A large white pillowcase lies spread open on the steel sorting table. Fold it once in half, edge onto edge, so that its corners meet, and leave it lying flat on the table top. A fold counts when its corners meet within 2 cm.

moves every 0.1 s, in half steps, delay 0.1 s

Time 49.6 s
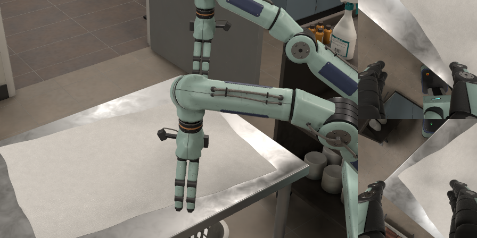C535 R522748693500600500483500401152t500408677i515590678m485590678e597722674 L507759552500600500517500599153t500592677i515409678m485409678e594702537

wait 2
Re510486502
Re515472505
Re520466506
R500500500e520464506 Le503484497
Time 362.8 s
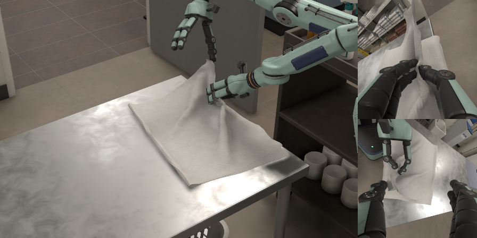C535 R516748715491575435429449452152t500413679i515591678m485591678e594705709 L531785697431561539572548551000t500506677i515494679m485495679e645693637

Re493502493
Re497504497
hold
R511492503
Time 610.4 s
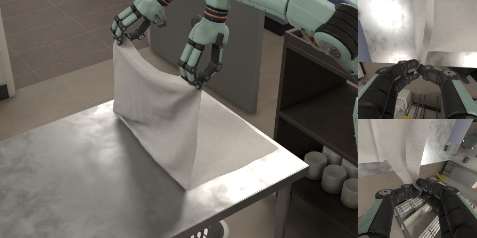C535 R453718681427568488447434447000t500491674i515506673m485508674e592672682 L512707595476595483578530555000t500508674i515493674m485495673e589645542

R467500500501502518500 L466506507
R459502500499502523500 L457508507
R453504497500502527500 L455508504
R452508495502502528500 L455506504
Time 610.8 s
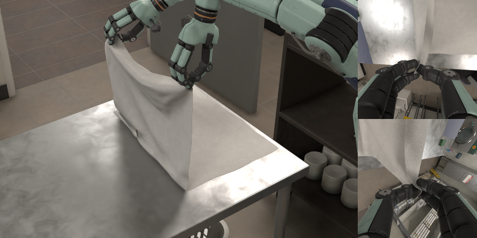C535 R445718681418556489457427447000t500491674i515506673m485508674e591675683 L504708596476596483578529555000t500508674i515493674m485495673e584650546

R454510488502502528500 L458504498
R458510484500502527500 L463504493e477528510
R465514480500502524500 L471502489e479526501
R471514480501502521500 L478502488e483520499
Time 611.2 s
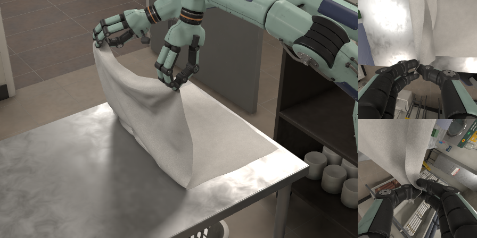C535 R435720678409540491470420447000t500491674i515506673m485508674e587682683 L496709596476596483578529555000t500508674i515493674m485495673e579656550

R475512482499502517500 L482502489e489514500
R482508487500502511500 L486500494
R490504493 L490500495
R497500497500500503500 L497500497499500501500
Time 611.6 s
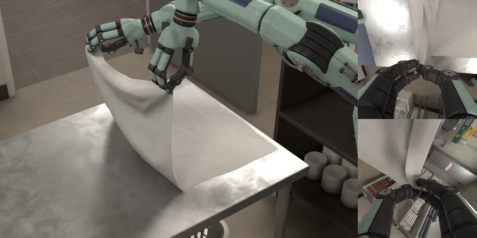C535 R431722675406532492476418448000t500491674i515506673m485508674e585687681 L493710594476596483578529555000t500508674i515493674m485495673e577658550

hold
hold
hold
R500500500
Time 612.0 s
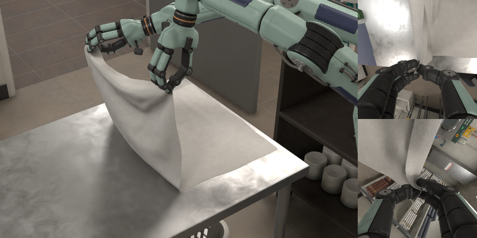C535 R431722675406532492477418448000t500491674i515506673m485508674e585687681 L493709594475595483578530555000t500508674i515493674m485495673e577658550

R503498503 L503500500
R508496506499500496500 L507498502
R514494509500500492500 L513496505
R521490514500498489500 L518494511
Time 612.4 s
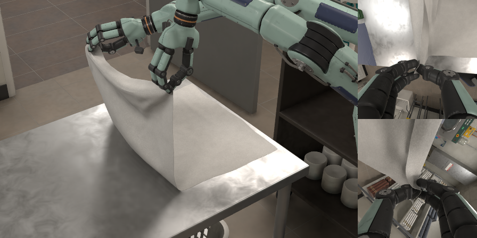C535 R433722676406534492475418448000t500491674i515506673m485508674e586685681 L494709594475595482578530555000t500508674i515493674m485495673e578657549

R525488518499498484500 L522494512
R530490524499498482500 L528496515501500499500
R533492524501498480500 L529498517
R534492525499498482500 L528498515
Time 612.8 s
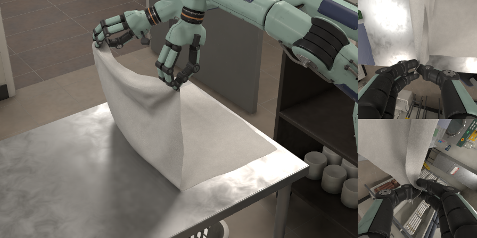C535 R439720680411545490466422448000t500491674i515506673m485508674e589680684 L499709597476595483578530555000t500508674i515493674m485495673e580655548

R533492527499500482500 L528498515
R529492525501500483500 L525498515
R523490516501498486500 L521500514
R518494513500498489500 L514500509
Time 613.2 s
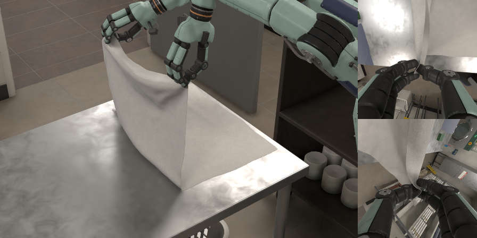C535 R445718685417555490458426447000t500491674i515506673m485508674e591676686 L504708600476595483578530555000t500508674i515493674m485495673e582652548

R512498510499500493500 L510502507
R505498506499500496500 L506500503
hold
hold
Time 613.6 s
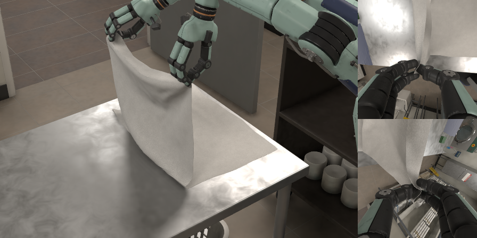C535 R447718687419558489455428448000t500491674i515506673m485508674e592676686 L506708601476596483578530555000t500508674i515493674m485495673e582652548

hold
hold
hold
hold
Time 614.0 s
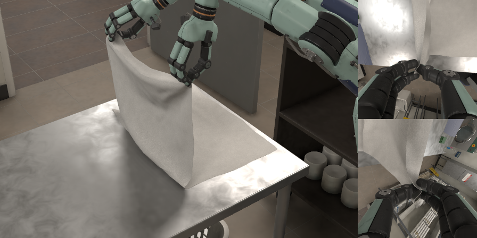C535 R447718687419558489455428448000t500491674i515506673m485508674e591676686 L506708601476596483578529555000t500508674i515493674m485495673e582652548

hold
hold
hold
hold
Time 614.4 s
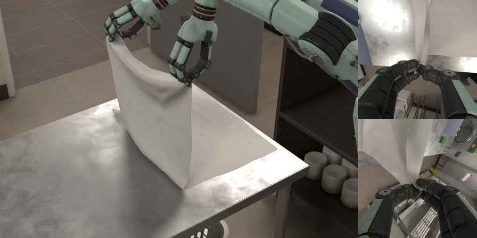C535 R447718687419558489455428448000t500491674i515506673m485508674e591676686 L506708601476596483578529555000t500508674i515493674m485495673e582652548

hold
hold
hold
hold
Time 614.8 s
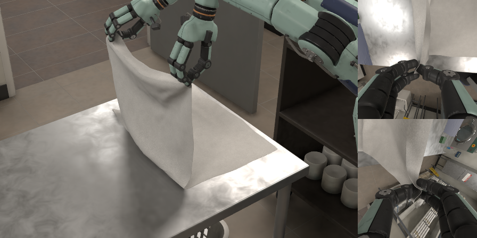C535 R447718687419558489455428448000t500491674i515506673m485508674e591676686 L506708601476596483578529555000t500508674i515493674m485495673e582652548

hold
hold
hold
hold
hold
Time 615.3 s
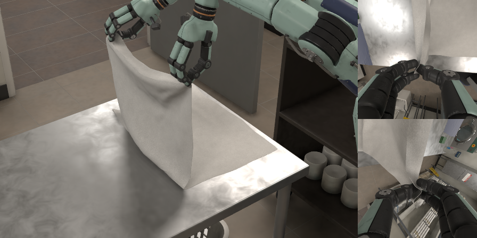C535 R447718687419558489455428448000t500491674i515506673m485508674e591676686 L506708601476596483578529555000t500508674i515493674m485495673e582652548

hold
hold
hold
hold
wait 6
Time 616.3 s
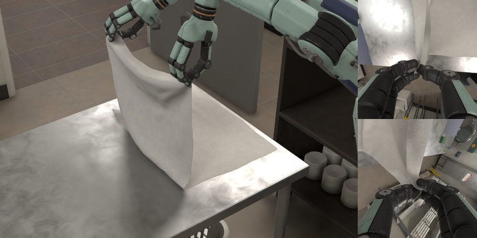C535 R447718687419558489455428448000t500491674i515506673m485508674e591676686 L506708601476596483578529555000t500508674i515493674m485495673e582652548

hold
hold
hold
hold
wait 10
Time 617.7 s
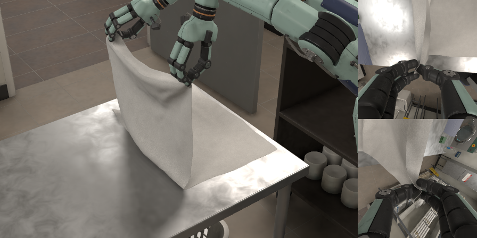C535 R447718687419558489455428448000t500491674i515506673m485508674e591676686 L506708601476596483578529555000t500508674i515493674m485495673e582652548

hold
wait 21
R493502490500500503500 L496500493
R484506480501500507500 L489500485
R474512466502502511500 L482500478
